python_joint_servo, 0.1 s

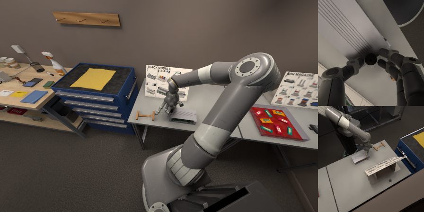R joints 71 41 64 122 -65 59 -101, 483 -142 82, 0 0 -100, -31 95 0, 34, tips 0 -30 176, 30 27 178, 0 27 178, -30 124 157. Torso joints 774. Base. Camera 12 131 788, 59 -21 -78, -34 -94 0
arm.servo_j([1.245, 0.712, 1.117, 2.122, -1.141, 1.023, -1.762])
arm.gripper.move(0.034)
arm.move_thumb(0.000, -0.030, 0.176)
arm.move_index(0.030, 0.027, 0.178)
arm.move_middle(0.000, 0.027, 0.178)
arm.move_ring(-0.030, 0.124, 0.157)
torso.move(0.774)
base.move(0.000, 0.000, 0.000)

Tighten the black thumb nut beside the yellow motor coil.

arm.servo_j([1.267, 0.742, 1.158, 2.129, -1.189, 1.056, -2.090])
arm.gripper.move(0.033)
arm.move_ring(-0.030, 0.124, 0.158)
